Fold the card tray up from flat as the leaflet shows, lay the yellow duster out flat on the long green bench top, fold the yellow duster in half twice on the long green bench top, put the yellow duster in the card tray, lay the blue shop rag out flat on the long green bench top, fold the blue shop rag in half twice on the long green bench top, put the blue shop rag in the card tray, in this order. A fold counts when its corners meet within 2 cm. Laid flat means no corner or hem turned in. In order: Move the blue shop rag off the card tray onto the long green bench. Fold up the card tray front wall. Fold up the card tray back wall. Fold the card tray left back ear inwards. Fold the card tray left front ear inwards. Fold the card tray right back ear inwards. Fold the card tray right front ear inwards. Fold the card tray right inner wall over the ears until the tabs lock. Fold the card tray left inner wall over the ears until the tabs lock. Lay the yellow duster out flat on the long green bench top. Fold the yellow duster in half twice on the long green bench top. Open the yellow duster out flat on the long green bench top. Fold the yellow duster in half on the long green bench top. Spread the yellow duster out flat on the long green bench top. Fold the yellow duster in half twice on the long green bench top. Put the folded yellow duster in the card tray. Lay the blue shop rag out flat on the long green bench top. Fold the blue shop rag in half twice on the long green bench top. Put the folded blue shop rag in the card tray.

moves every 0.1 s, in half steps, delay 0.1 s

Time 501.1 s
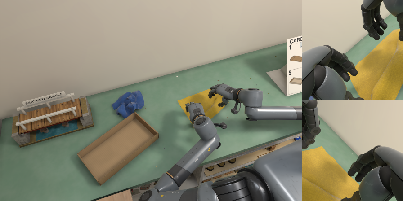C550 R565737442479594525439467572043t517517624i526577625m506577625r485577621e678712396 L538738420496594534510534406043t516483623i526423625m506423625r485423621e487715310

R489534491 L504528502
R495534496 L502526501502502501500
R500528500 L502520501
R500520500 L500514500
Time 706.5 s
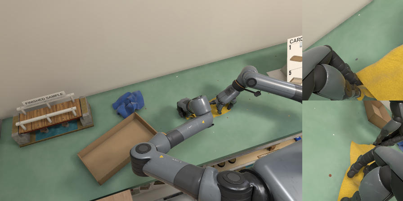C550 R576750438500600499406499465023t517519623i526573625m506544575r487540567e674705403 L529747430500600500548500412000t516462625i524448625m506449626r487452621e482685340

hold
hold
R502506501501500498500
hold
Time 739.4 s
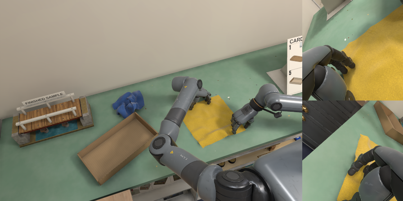C550 R589750408500600499405500468032t517513623i526579625m506544575r487540567e696700389 L545750447500600500409500459084t517504624i528403625m506403624r483403621e499697354

Rt501516498i499486498m500500497r500500497 Lm500499500
Rt500501500i500498500m500501500r500499500
Rm500500501r500500501
Ri501507501
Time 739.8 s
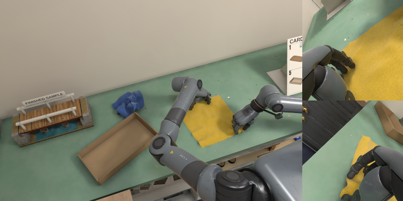C550 R590750407500600499405500468019t517522623i526571624m506544574r487540565e696700388 L545750447500600500409500459084t517504624i528403625m506403624r483403621e499697354

Rt500496500i501506500
hold
Ri500504500
hold
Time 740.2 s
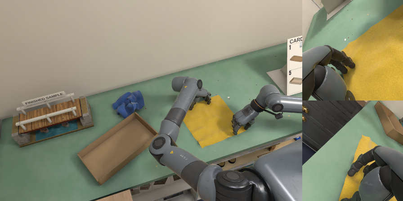C550 R590750407500600499405500468027t517516623i526577625m506544575r487540567e696700388 L545750447500600500409500459084t517504624i528403625m506403624r483403621e499697354

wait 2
R501484503501504498500i500500501 L495486496499496502500t500496499i499506500m500506500r500505500
R500468506501510498500 L492468492499490502500t500490500i499511500m500512500r501510500
R497462512502520501500i500498500 L487460484499480502500t500490500i499512500m500512500r501511500
R498464516502530501500 L483464473500470500500t500489500i499512500m500512500r501511500
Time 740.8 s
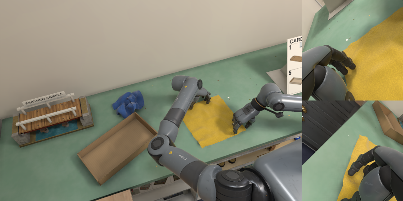C550 R590747408501600499404501471028t517516623i526578625m506544575r487540567e697699389 L545747446499600499410499456075t517499624i528409625m506408624r483408621e497696353

R497474518500534500500i500498499 L481472468500466500500t500489500i499512500m500512500r501511500
R496482520500534500500i500499500 L481482468500466500500t500490500i500505500m500506500r501510500
R496486520500534500500 L482488471500464500500t500492500i500505500m500505500r500505500
R496486520500534500500 L482488471500464500500t500498500m500503500r500503500
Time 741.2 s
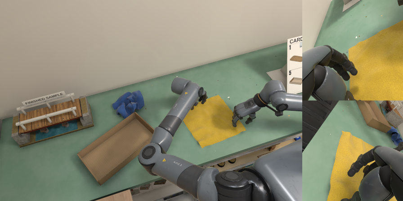C550 R590741411500600499400500495027t517516623i526576625m506544575r487540567e698698388 L541740440499600499423499436048t517486624i526423625m506422624r485421621e488696344

R496486520500534500500 L483486469500466500500t500497500
R496486520500534500500 L483486469500466500500t500496500i500503500
R497486518500534500500 L481486468500464500500t500499500i500501500
R497486518502534501500 L480488470500464500500t500499500
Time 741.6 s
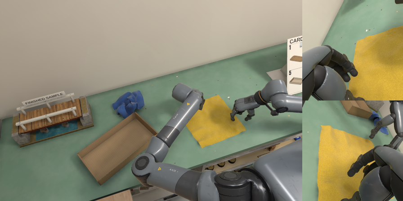C550 R589738416500600499402500521027t517516623i526576625m506544575r487540567e698700387 L537737433499600500443499418040t517482624i526425625m506425624r485424621e483696334

R496490520503534499500 L482488471500466500500t500501500i500499500
R496492520501534498500 L485490472498466499500e489498469
R495494522500534500500 L489496474498464499500
R493498523500534500500 L491500475500464500500
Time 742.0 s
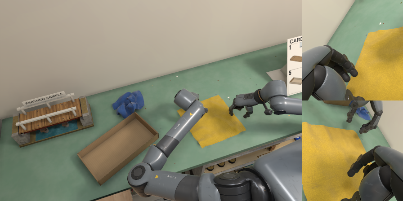C550 R588736420500600499411501545027t517516623i526576625m506544575r487540567e696703387 L533735426500600499466499406040t517482624i526425625m506425624r485424621e480697326

R492502525500534500500 L493502475500466500500
R492502525500534500500 L495502476500466500500
R493502523502534501500 L497504477499464502500
R491502522503534499500 L497504477499464502500
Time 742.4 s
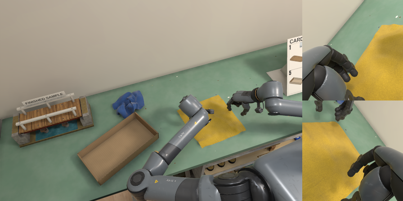C550 R587735425500600499425501566027t517516623i526576625m506544575r487540567e691708388 L531735421500600500492500400040t517482624i526425625m506425624r485424621e480700322

R492502525501534498500 L497504477500466500500
R492502525500534500500 L497504477498466499500
R491502522500532500500 L496502479498468499500
R492502518500528500500 L497502481499472502500
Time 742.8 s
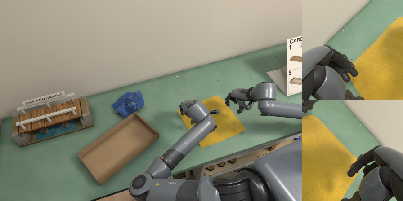C550 R585736430500600499445501583027t517516623i526576625m506544575r487540567e684712391 L531736416501600499519499402040t517482624i526425625m506425624r485424621e482703320

R496500516500522500500 L498502484499478502500
R498500510500516500500 L500500489500484500500
L500500496500492500500
hold
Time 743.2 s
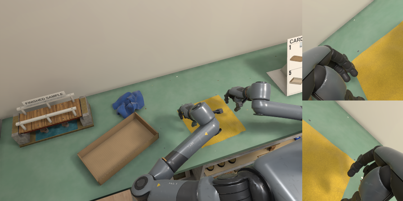C550 R584736434499600499460501592027t517516623i526576625m506544575r487540567e678715392 L530736412501600500536499407040t517482624i526425625m506425624r485424621e483706320

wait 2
Rt500498501i500503500m500500501
Rt499487501i502516499m500502508r500500506
Rt500471498i504536492m500527533r500509528
Rt500455487i505544486m500565538r497547547
